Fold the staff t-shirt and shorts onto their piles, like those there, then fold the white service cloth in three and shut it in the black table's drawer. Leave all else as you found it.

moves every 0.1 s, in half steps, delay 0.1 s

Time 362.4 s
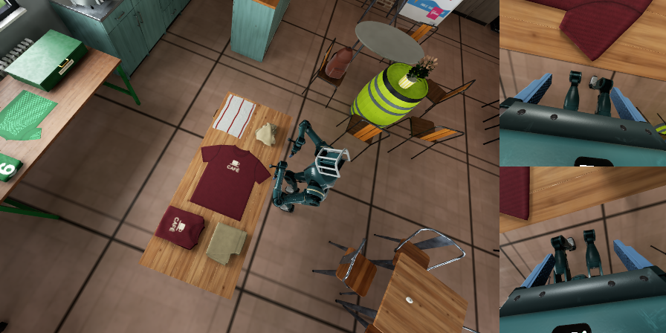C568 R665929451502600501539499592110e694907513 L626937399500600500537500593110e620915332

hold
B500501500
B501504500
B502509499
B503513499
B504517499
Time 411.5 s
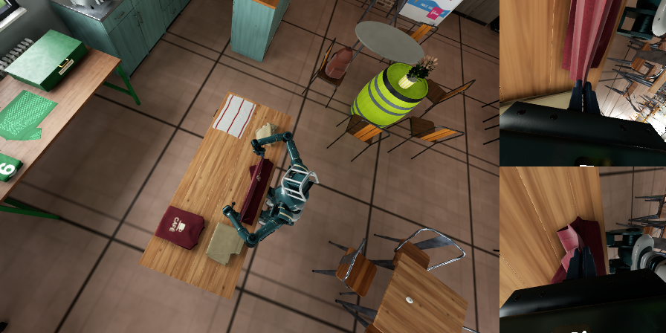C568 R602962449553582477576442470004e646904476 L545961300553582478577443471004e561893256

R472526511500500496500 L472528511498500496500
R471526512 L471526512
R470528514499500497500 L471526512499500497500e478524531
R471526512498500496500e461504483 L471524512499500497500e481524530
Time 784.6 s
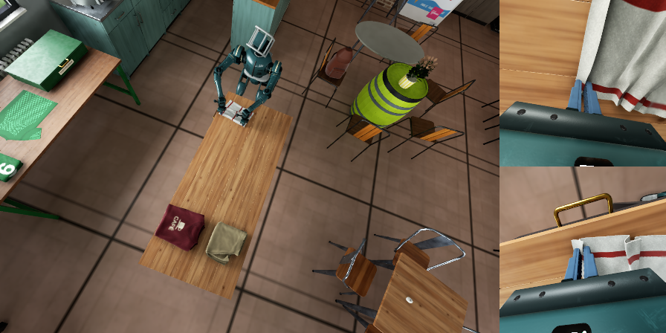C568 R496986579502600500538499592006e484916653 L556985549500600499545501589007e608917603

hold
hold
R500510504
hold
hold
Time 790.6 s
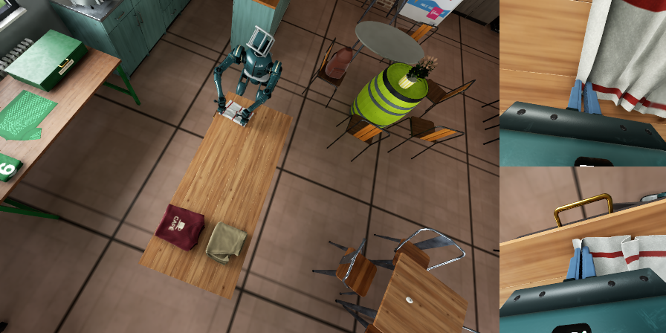C568 R496986579502600500538500592002e484915653 L556985549500600499545501589007e608917603

R502490508 L505490508503498499495
R504480509503502499500 L505478510
R505474508 L505472510
R506476509502502501500 L505474510501498498500
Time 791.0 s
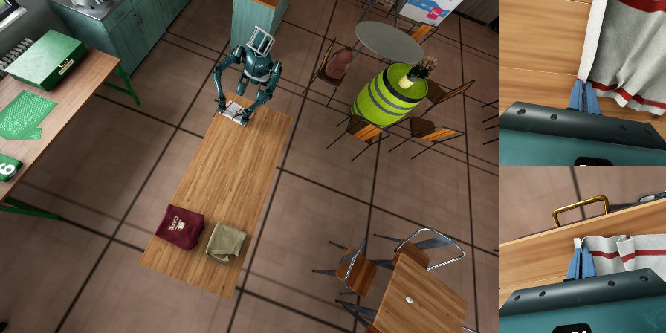C568 R496984580501600501539499592002e483914654 L557984551500600500545500589005e612915601

R503482507 L506480509
R502486504500502500500 L505486508
hold
L500498500
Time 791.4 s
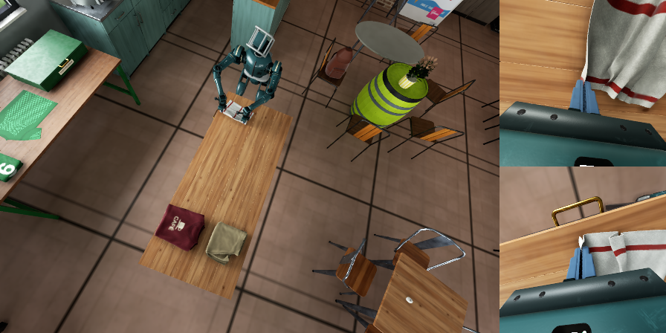C568 R497979582501600501541498591002e481912655 L558978553501600500544499590002e615912600

hold
hold
R502498501 L502498501
R503486507 L504486509500498500500
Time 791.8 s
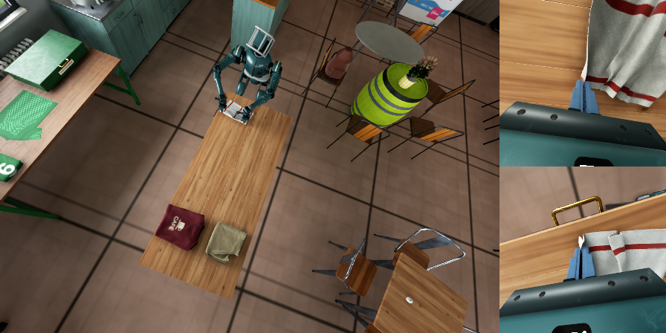C568 R497979582502600501541498591002e481911655 L558978553501600501544499590002e615912600

R505470510500498500500 L508472517
R510452518 L514454530500496500500
R514440526500498500500 L519442538502494501500e554452494
R517436530500498500500 L523438543502494501500e553452496
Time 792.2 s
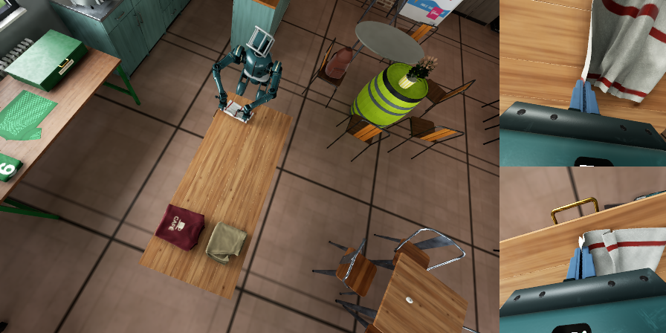C568 R499973584501600501540498592002e479908657 L560972557501600500542499591002e621907599

R518436531500498500500 L523438546500496500500
R519438533501496498500 L521438544500496500500
R518438535 L523438546502494501500
R518440535500498500500 L523440546502494501500
